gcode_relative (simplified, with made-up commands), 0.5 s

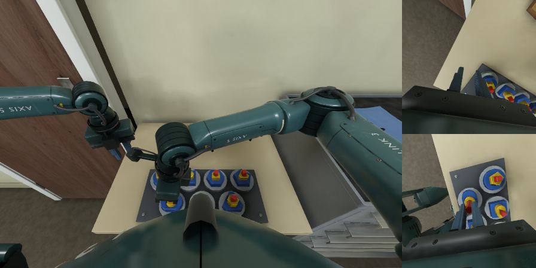R 283 90 109, 0 21 -98, 100 -1 0, 13. L 404 249 119, 0 0 -100, 31 -95 0, 26. Base. Head 0 46. Camera 110 0 514, 70 0 -72, 0 -100 0

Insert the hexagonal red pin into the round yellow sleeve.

T1 G91 G1 X0.2 Y0.0 Z-25.4 A0.0 B0.0 C0.0 S0.0
